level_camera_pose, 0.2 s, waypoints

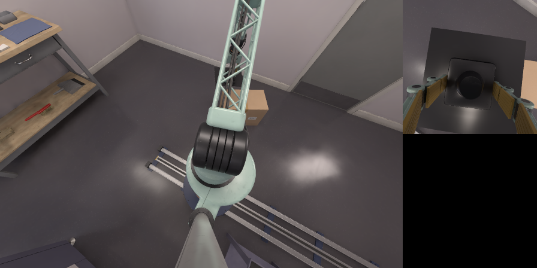R 254 872 1069, -1 99 15, 100 1 0, 115. Base. Camera 1564, 0 89 45, 100 0 0
R563718517499599515600501500115 B500500500

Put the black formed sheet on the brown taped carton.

R575725518500599517600500499096
